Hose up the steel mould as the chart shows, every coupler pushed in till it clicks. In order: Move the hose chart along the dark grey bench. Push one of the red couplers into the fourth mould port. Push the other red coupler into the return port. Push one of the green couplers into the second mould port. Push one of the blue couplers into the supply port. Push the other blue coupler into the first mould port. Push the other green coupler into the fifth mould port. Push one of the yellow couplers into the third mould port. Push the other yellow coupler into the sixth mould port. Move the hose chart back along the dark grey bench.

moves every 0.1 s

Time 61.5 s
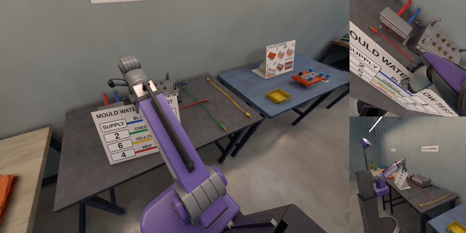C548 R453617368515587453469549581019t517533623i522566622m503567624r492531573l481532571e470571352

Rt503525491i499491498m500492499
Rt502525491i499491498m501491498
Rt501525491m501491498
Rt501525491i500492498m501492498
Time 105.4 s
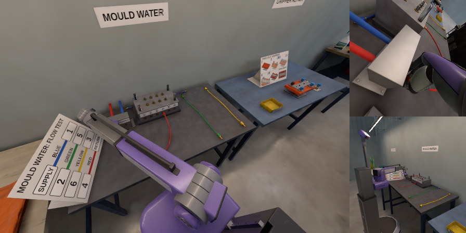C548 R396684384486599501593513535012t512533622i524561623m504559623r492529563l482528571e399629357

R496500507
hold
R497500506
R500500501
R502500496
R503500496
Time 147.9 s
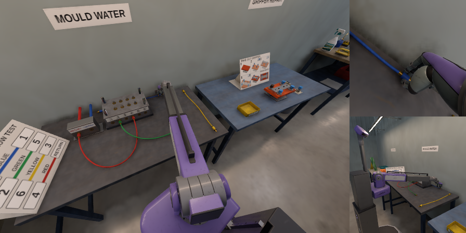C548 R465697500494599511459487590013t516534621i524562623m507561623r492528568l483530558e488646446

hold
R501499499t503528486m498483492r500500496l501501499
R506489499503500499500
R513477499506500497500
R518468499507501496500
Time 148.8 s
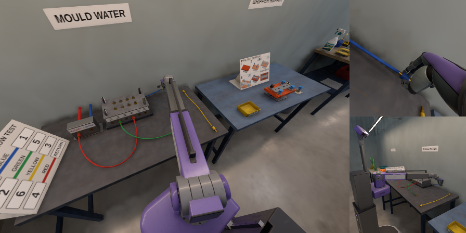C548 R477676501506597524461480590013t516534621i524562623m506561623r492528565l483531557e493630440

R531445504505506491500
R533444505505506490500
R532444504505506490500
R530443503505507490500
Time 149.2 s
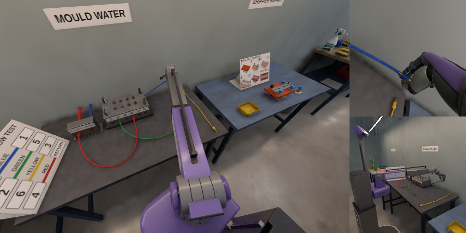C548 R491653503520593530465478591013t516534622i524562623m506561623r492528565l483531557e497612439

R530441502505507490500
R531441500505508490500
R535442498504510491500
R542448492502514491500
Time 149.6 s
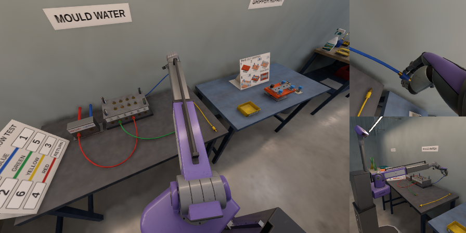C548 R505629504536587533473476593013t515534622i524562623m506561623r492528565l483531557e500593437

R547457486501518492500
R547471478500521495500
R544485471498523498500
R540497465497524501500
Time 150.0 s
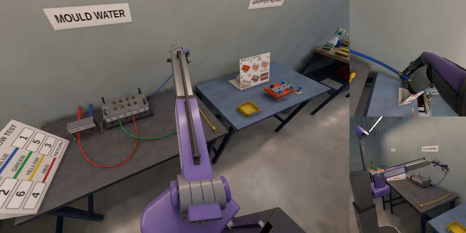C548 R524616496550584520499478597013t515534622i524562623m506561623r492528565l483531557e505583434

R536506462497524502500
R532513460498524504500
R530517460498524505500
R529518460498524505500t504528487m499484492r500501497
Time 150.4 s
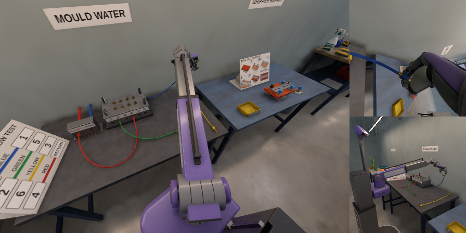C548 R539620479548588501533481593013t515534622i524562623m506561623r492528565l483531557e510585427

R529518459498524505500
R528519458499523506500
R528521457500524506500
R525524458501524506500
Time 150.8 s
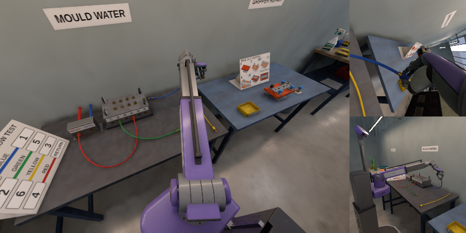C548 R550628462539591486562486577013t515534622i524561623m507561623r492529564l483531556e517589421

R521528457502524506500
R513531456503523506500
R507532455503523505500
R501534454504523505500
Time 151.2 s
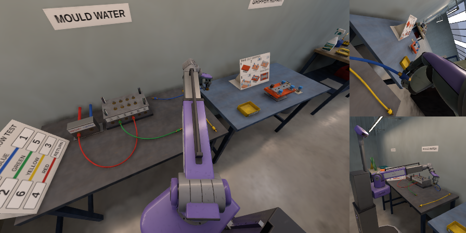C548 R557640444525595480585488551013t515534622i524561623m507561623r492529564l483531556e522598412

R497539454505523505500
R493545453506523504500t504527488i498486496m498485493l500500501
R489550454506522503500
R484551455507521503500
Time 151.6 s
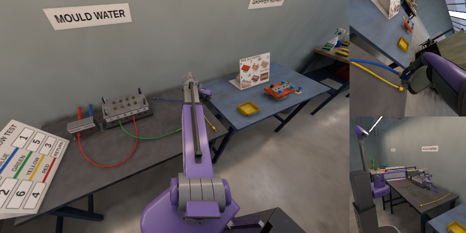C548 R554658425514598482597490520013t515533622i524561623m505561623r492529564l483531556e521612399

R481551456507521502500
R481550456507521502500m501486493
R482549458507520501500t504527488i498487496m501487494
R484547463507517501500t504526488
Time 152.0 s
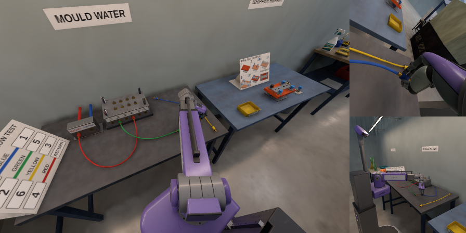C548 R547679407508599491599491490013t515533622i524561622m507560623r492529564l483531556e516629386

R487544471507513500500i498488497
R491538482506508500500
R496529491504504500500
R498516497t504525489i497489497
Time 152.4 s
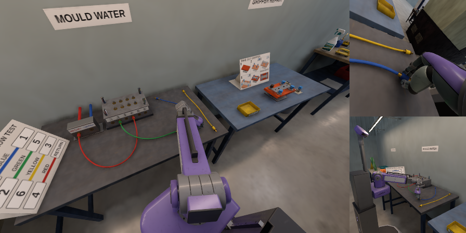C548 R543695399508600499597492477012t515533622i524560622m507560623r492529564l483531556e514641378

Rt504523490i498491497m499488494
Rt504522491m499489495
hold
Ri498492497
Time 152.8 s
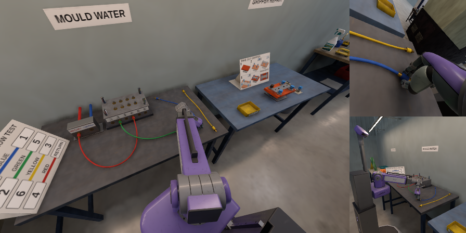C548 R543696399507600499597493477013t515533622i524560622m507560623r492529564l483531556e513642378

Rt504521492i498492498
R500500500t504522491m499490495
R500501500t505527488i498488497m499487494r500500499
Ri498487496
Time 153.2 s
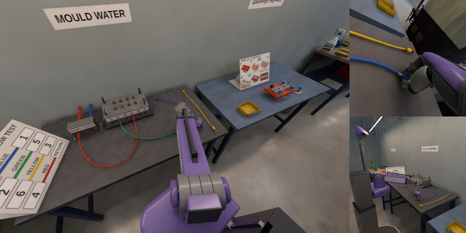C548 R543697399507600499597493477013t515533622i523560622m507561622r492529564l483531556e513642379

Ri498488497
Rt504526488m498487494
hold
Rt502514495i499495498m499494497
Rt501500500i501500500m501500500r499500500l500500499
Ri500501500m501501500r499500500l500500499
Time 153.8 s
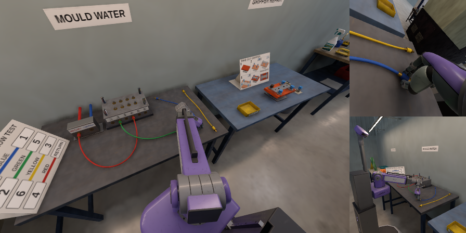C548 R543697399507600499597493477015t515531622i524561623m507562623r492529564l483531556e513642379

Rt500499500i500501500r501500500l500500501
Ri500501500m500501500r501500500l500500501
Rt500499499i500501500
Rt501496499i500505500m500504499r500500501
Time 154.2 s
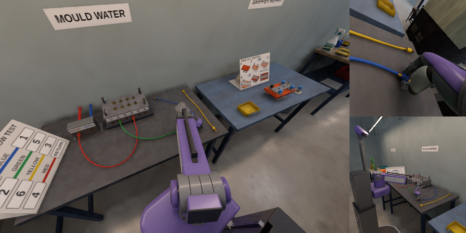C548 R543697399507600499597493477018t515530622i523562623m508563623r493529564l482531556e513643379

Rt501492499i500508500m500509499r499499505l501500505
Rt500492500i500509500m499511500r499501510l501499507
Rt499495500m499506500r499501505l500500507
Rr499503506
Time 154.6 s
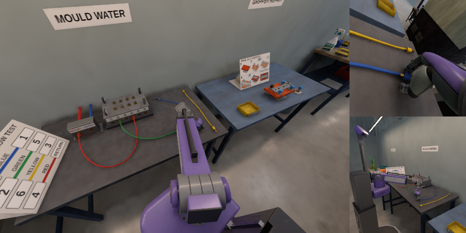C548 R543697399507600499597493477035t515522622i523572623m507573622r492530572l483530563e513643379

Rm500499500r499502504l500501503
Rr500501504l500502505
Rt500501500r500500503l500502506
R500491502l500501502
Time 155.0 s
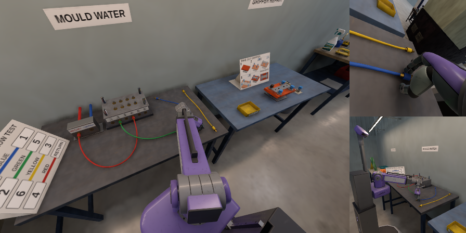C548 R543697399507600499597493477035t515522622i523572623m507573622r491531577l482532569e513643379

R500477507500499500500r500500501l500501502
R499471514501494501500l500500502
R498474520501487502500l500500502
R498483525501479503500
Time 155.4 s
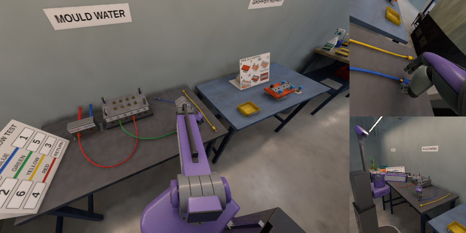C548 R542686406505600500599495490035t515523622i523572623m507573622r491531578l482532570e513634380

R500491528501472505500
R502495527501467506500
R503497524501464506500
R504498519501463507500
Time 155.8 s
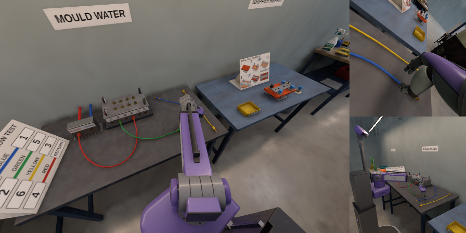C548 R542684417496600500593503537035t515523622i523572623m507573622r491531578l482532570e519630379

R505498514500463507500
R506498508499464506500
R506498505498464506500
R506498502497464505500
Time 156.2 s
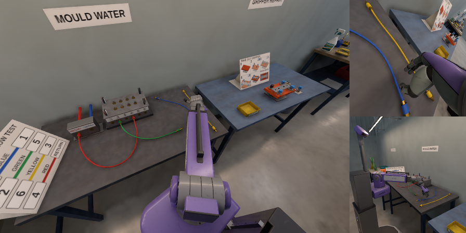C548 R544684421489599492562513578035t515523622i523572623m507573622r491531578l482532570e531628376

R506499500497464504500
R504499497498464503500
R502500494498463503500
R501500490498463503500
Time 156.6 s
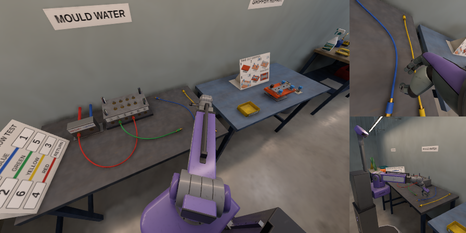C548 R545684420492598484521517596035t515523622i523572623m507573622r491531578l482532570e542627376

R500500487499463503500
R499501485500464502500
R499502482500464502500
R499503480501464502500
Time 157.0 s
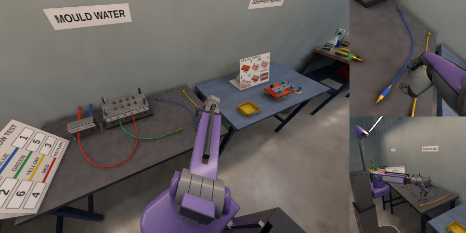C548 R545684413500598481462518591035t515523622i523572623m507573622r491531578l482532570e551627375

R497504478501463503500
R497504478501463503500
R497503480502463504500
R499503484502463504500
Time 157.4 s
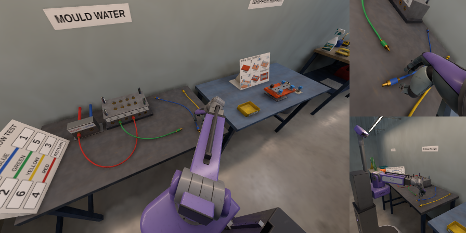C548 R544686405505599486420513559035t515523622i523572623m507573622r491531578l482532570e557629374

R502503489502463504500
R503503494501464504500
R503503495500464504500
R503503496498466503500
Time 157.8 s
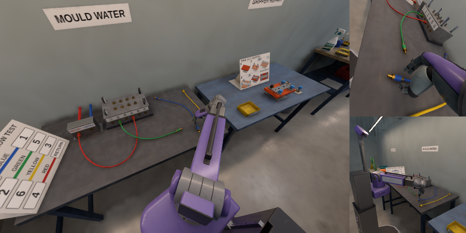C548 R545687402507599491401508512035t515523622i523572623m507573622r491531578l482532570e561632382

R502502497497470503500
R501502498496476503500
R501501498496482503500
R501501498497490502500
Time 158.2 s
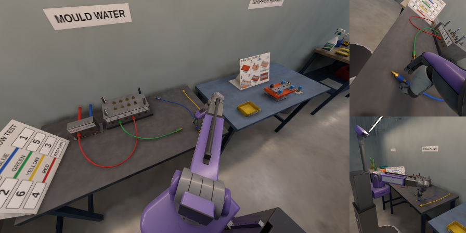C548 R546687401506599489402504480035t515523622i523572623m507573622r491531578l482532570e562633391

R500500499498496501500
hold
hold
hold
hold
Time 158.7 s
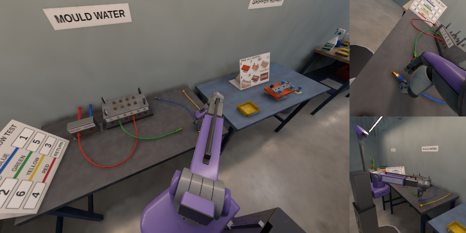C548 R546688401506599488402503478035t515523622i523572623m507573622r491531578l482532570e562634393

R496510501500504502500
R492520502499508505500
R494524501499506504500
R498521499500503502500
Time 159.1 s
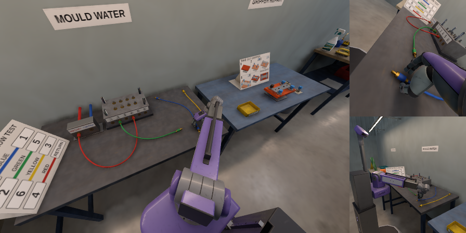C548 R544696401500599486401498486035t515523622i523572623m507573622r491531578l482532570e562641392

R499513499
hold
Ri500501500
Rt500505499i500498500m499499500r500500498l500500499
Rt501511498i500495500m499496500r500499496l501499497
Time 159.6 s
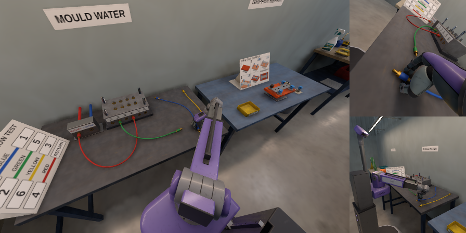C548 R544697401500599487401498486035t515523621i523572623m507572622r491531578l482532570e563643392

Rt502521494i499490498m499491497l501499496
Rt503527490i499486497m499485496r500499496l502499496
R501501500t502523491i499487497m499485496r500499496l501500496
Rt502517493i499486497m500491498r500499496l501500496
